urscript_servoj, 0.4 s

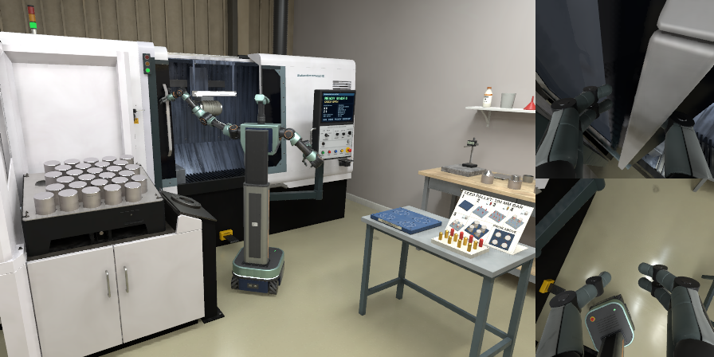R joints -5 47 128 33 -94 135, 455 -373 203, 39 -15 -91, -35 -94 0, 37, tips 0 -28 146, 12 27 146, -12 27 146. L joints 123 65 49 -25 -80 71, 186 955 769, 21 89 -42, 97 -23 -1, 30, tips 0 22 146, 12 -25 146, -12 -25 146. Torso joints 810. Base. Camera -2893 -650 926, 95 19 -25, 20 -98 2
servoj([-0.0791, 0.8174, 2.2420, 0.5699, -1.6398, 2.3601]) # right
rq_move(180) # right
set_thumb([0.000, -0.028, 0.146]) # right
set_index([0.012, 0.027, 0.146]) # right
set_middle([-0.012, 0.027, 0.146]) # right
servoj([2.1481, 1.1396, 0.8481, -0.4325, -1.3930, 1.2446]) # left
rq_move(194) # left
set_thumb([0.000, 0.022, 0.146]) # left
set_index([0.012, -0.025, 0.146]) # left
set_middle([-0.012, -0.025, 0.146]) # left
set_torso([0.810])
set_base([0.000, 0.000, 0.0000])

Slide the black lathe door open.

servoj([-0.0880, 0.8383, 2.2458, 0.5832, -1.6258, 2.3746]) # right
rq_move(178) # right
servoj([2.1435, 1.1493, 0.8943, -0.3871, -1.4336, 1.2173]) # left
rq_move(181) # left
set_thumb([0.000, 0.028, 0.144]) # left
set_index([0.012, -0.031, 0.146]) # left
set_middle([-0.012, -0.031, 0.146]) # left
set_base([0.000, -0.001, -0.0007])
